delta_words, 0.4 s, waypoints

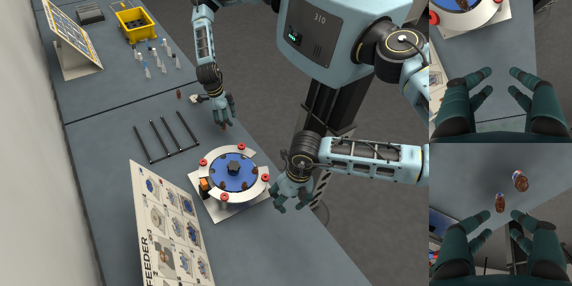R 36 837 844, 33 94 -9, 27 0 96, 32, tips 18 -24 131, 19 24 131, -19 24 131, -19 -24 131. L 188 722 407, 0 100 0, 98 0 21, 28, tips 19 22 131, 19 -22 132, -19 -22 131, -19 22 131. Base. Camera 1753, -1 76 65, 100 2 0

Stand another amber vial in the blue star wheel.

R left 1 down 9 near 1 close 8t500503500i500497500m500497500r500503500 L near 1 open 1t500500500i500499500m500500500r500499500 B500500500
